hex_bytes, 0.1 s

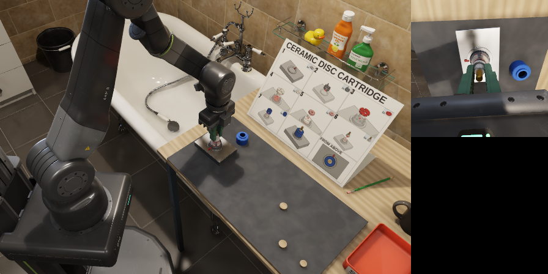R 36 817 727, 0 100 0, 72 0 69, 17. Base. Camera 903, 0 75 66, 100 0 0

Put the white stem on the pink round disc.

802807803800800800E07800800800
